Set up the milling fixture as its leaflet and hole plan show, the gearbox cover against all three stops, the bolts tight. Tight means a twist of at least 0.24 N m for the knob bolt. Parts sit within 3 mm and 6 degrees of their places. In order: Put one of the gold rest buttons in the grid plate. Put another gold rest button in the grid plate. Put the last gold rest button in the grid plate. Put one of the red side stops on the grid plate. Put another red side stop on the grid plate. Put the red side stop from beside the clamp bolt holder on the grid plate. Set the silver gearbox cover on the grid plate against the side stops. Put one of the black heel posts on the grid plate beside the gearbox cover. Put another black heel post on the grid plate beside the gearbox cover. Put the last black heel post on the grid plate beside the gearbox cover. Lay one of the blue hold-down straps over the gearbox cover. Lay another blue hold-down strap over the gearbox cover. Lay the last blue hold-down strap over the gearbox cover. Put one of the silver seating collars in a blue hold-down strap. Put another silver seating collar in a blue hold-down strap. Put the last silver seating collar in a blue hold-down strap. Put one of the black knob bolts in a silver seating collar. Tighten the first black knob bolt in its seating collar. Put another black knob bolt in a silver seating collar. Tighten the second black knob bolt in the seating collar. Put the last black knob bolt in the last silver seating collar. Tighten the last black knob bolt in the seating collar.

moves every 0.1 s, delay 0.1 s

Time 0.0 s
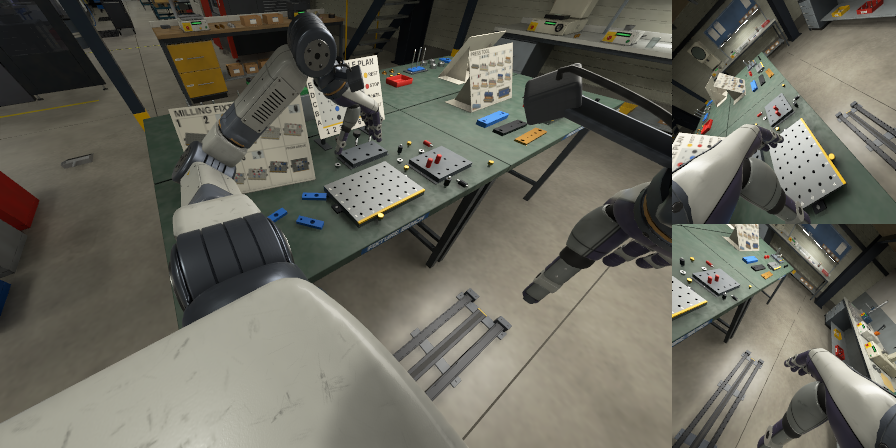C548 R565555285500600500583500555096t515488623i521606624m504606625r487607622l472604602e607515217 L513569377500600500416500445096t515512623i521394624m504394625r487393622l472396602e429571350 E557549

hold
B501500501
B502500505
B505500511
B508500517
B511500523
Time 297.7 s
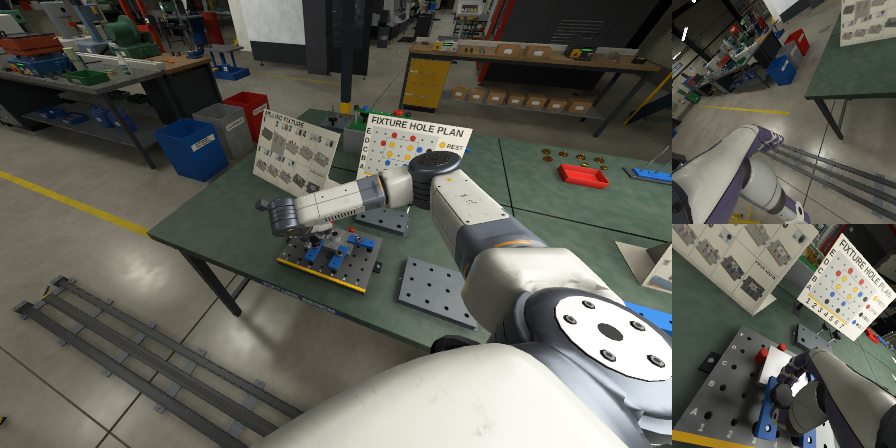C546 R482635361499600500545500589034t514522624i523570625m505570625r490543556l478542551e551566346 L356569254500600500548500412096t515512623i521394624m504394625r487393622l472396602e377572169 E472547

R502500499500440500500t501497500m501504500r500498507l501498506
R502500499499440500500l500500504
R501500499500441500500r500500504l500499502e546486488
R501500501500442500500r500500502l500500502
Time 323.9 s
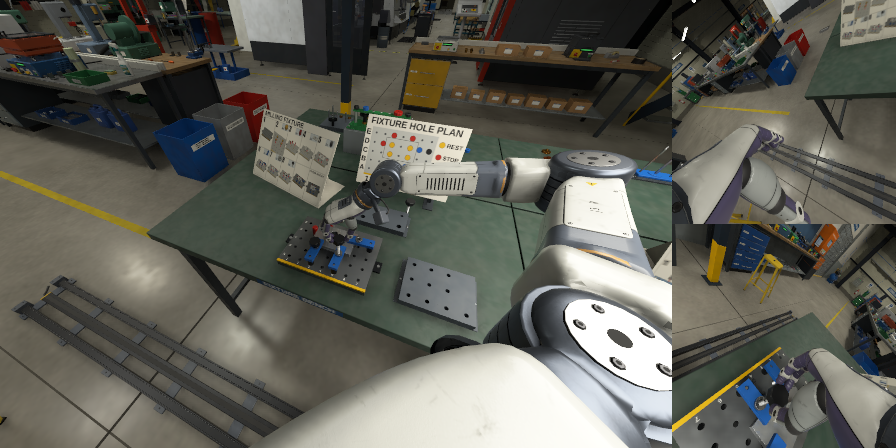C546 R501621353499600500400499503027t516525624i523567626m506567625r490543556l478542551e601556328 L356570254500600500548500412096t515512623i521394624m504394625r487393622l472396602e377572168 E472547

R500499499
hold
hold
hold
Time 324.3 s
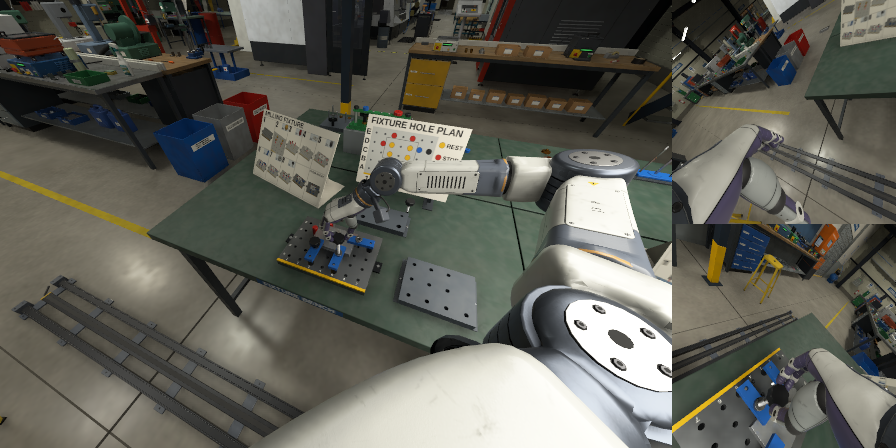C546 R501620353499600500400499503027t516525624i523567626m506567625r490543556l478542551e601556328 L356570254500600500548500412096t515512623i521394624m504394625r487393622l472396602e377572169 E472547

R502503500
R503506500499500501500t501523493i499487496m500489496
R503510501
R501512501e499501501
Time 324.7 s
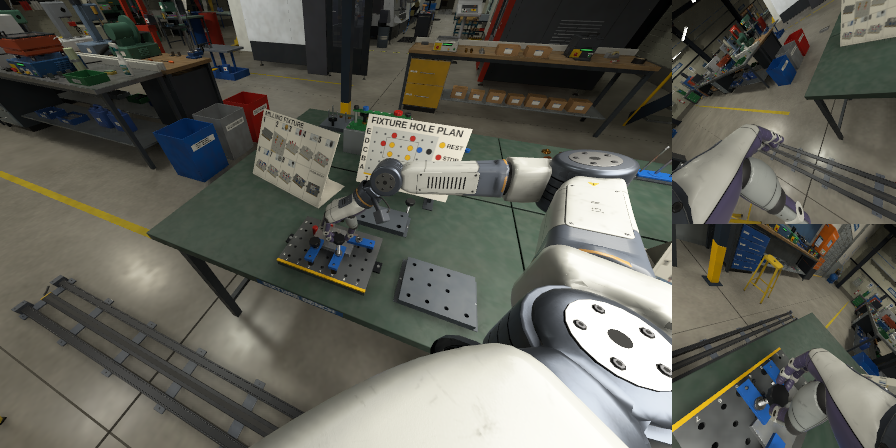C546 R502621353499600500400499503027t516525624i523567626m506567625r490543556l478542551e602556328 L356570254500600500548500412096t515512623i521394624m504394625r487393622l472396602e377572169 E472547

R500515501e496501503
R499516500e496502503
R499516500e498503502
R499515500
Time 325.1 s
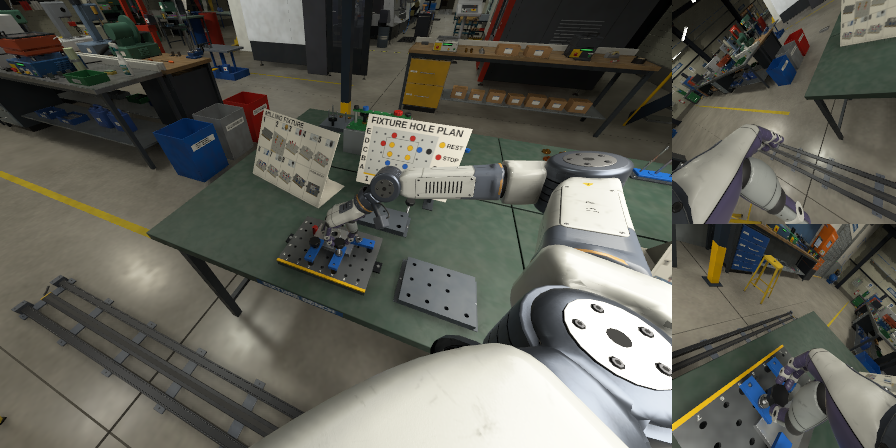C546 R502626353498600499400498503027t515525624i524567625m506567625r490543556l478542551e601557329 L356569254500600500548500412096t515512623i521394624m504394625r487393622l472396602e377572169 E472547

R500511500
R500507500
R500505500
R500504500
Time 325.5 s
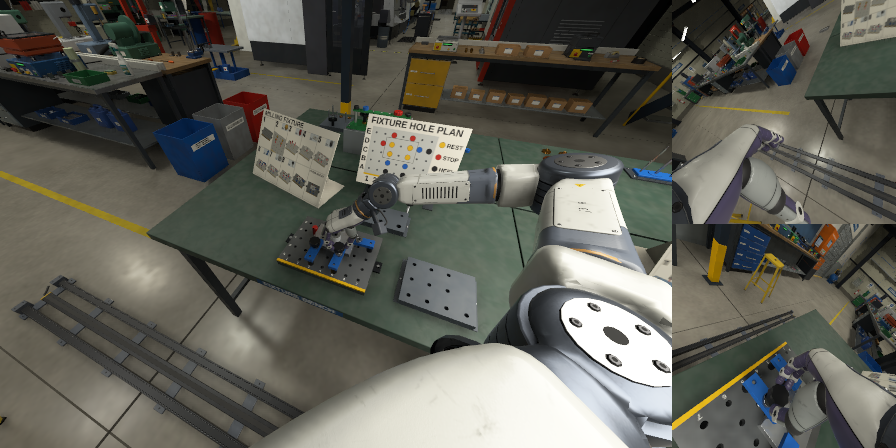C546 R501631353498600499400498503027t515525624i524567625m506567625r490543556l478542551e600558329 L356569254500600500548500412096t515512623i521394624m504394625r487393622l472396602e377572169 E472547

hold
hold
hold
R499504500500500499500
R498507500501502497500
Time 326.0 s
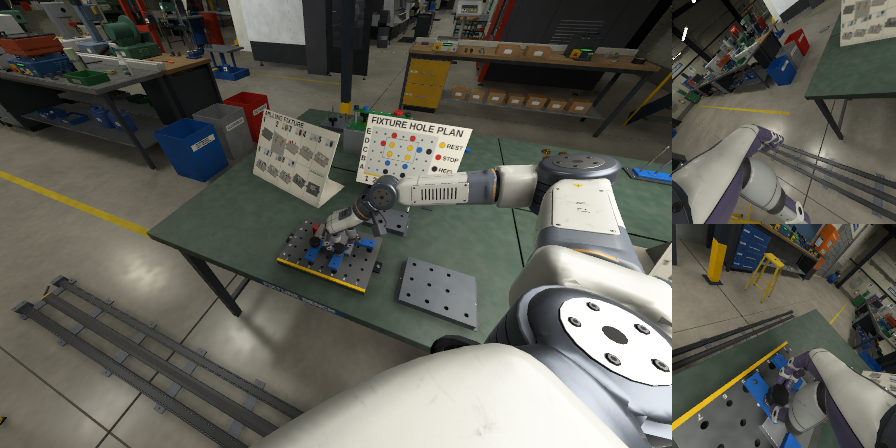C546 R501631353498600499400498503027t515525624i524567625m506567625r490543556l478542551e600558330 L356569254500600500548500412096t515512623i521394624m504394625r487393622l472396602e377572169 E472547

R499507499500513497500
R499507499500526498500
R500507500499534500500t503527491i498488496m500489496
R500506500499537500500t504528491i498487496
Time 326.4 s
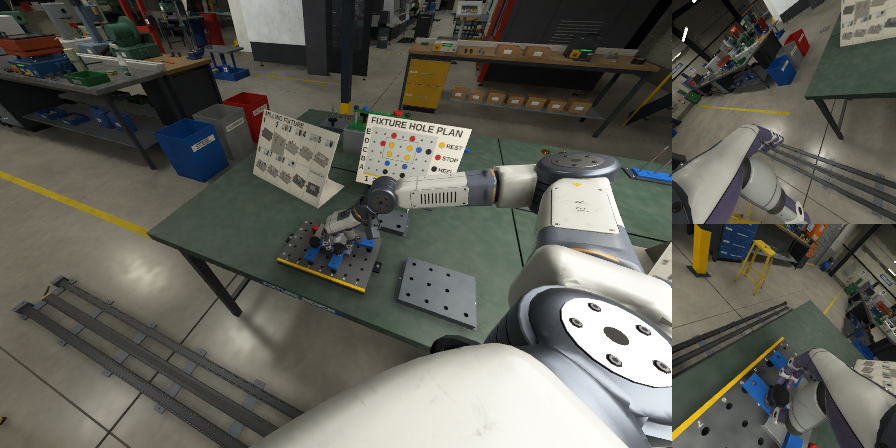C546 R501632354501600500403501523027t514524624i524565625m506566625r490543556l478542551e600558330 L356569254500600500548500412096t515512623i521394624m504394625r487393622l472396602e377572169 E472547

R500506500499539500500t505529491
R500506500500541499500t505530490m500487495
R500506500500547500500i497487496
R500506499500555500500
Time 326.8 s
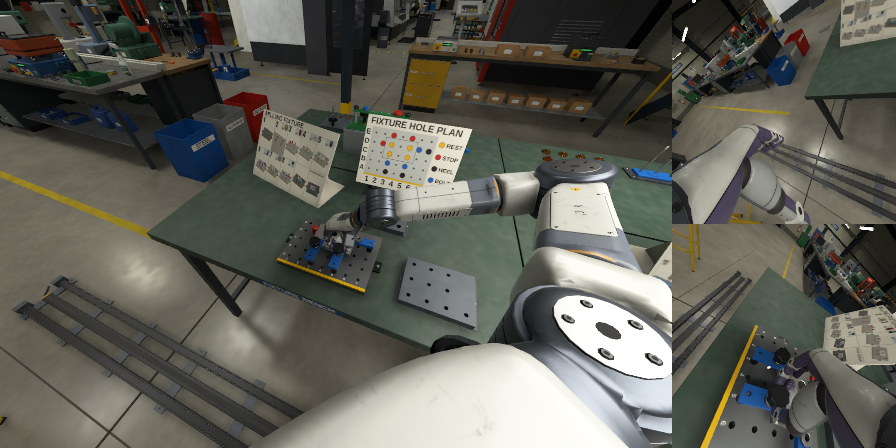C546 R501632354500600500422501562027t513524624i524565625m507567625r490543556l478542551e600561330 L356569254500600500548500412096t515512623i521394624m504394625r487393622l472396602e377572169 E472547

R500506499500561500500t506529490
R500506499500562500500e451524524
R500506499499563499500e445524523
R499506499499562499500e443526518
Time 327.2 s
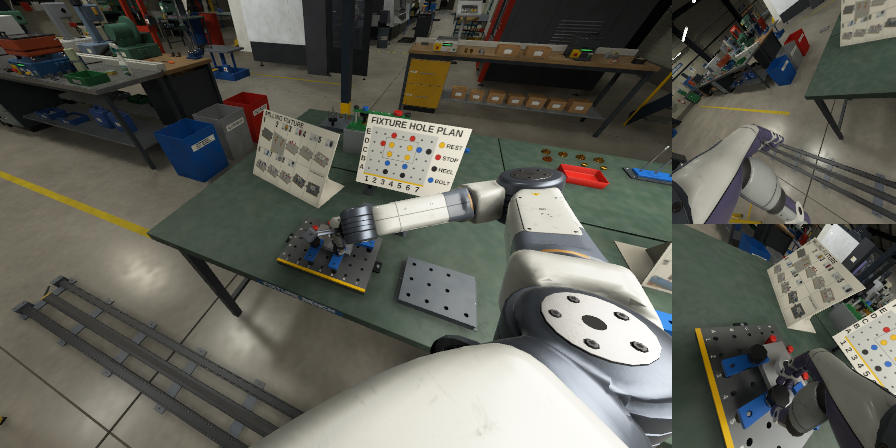C546 R501632354499600500485500599027t513525624i523566625m507567625r490543556l478542551e587569336 L356569254500600500548500412096t515512623i521394624m504394625r487393622l472396602e377572169 E472547

R499506499499563499500e444521515
R499506498499562499500e447507514
R499505499499548499500e460494512
R499505499500526499500e477493507
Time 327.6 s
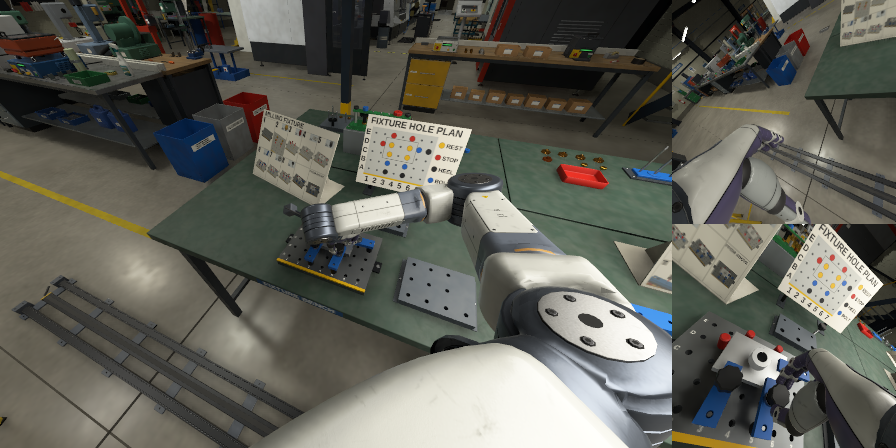C546 R501632354498600500562501579027t514525624i523566625m507567625r490543556l478542551e567575342 L356570254500600500548500412096t515512623i521394624m504394625r487393622l472396602e377572169 E472547

hold
Rt506529490i498484495m499486495
hold
Rt504521494i498489497m499490497
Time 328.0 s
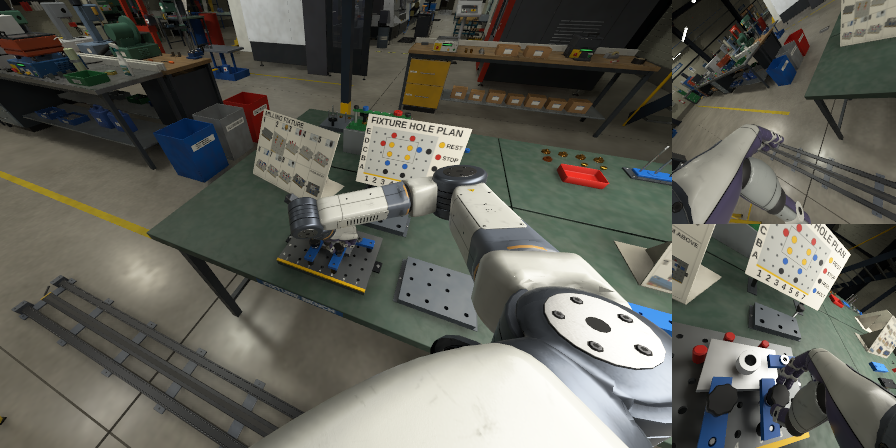C546 R501632354499600501578500563027t514525624i523567625m507567625r490543556l478542551e562572344 L356569254500600500548500412096t515512623i521394624m504394625r487393622l472396602e377572169 E472547

R499506499t501506499i499497499m500497499
R499506499498500500500t500499500i500501500m500501500e498497501
Rt500496500i500503500m501503500
Rt500494500i500504500m501505500
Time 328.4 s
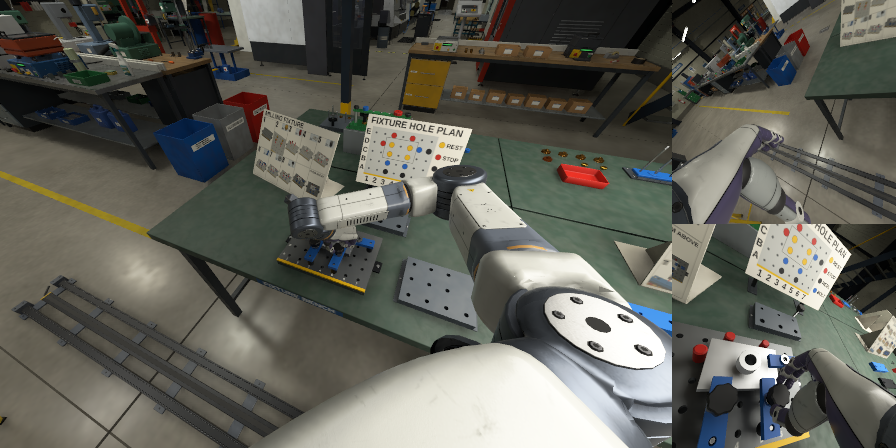C546 R501633353499600500578500562030t515524624i524569625m507569625r490543556l478542551e562572344 L356569254500600500548500412096t515512623i521394624m504394625r487393622l472396602e377572169 E472547

R499501499500500500500t500492500i500508500m500508500r500500503l500499504
Rt500495500r500498506l500499503
Ri500504500m499503500r500499504l501498506
R500500501500495500500r500498506e502494501
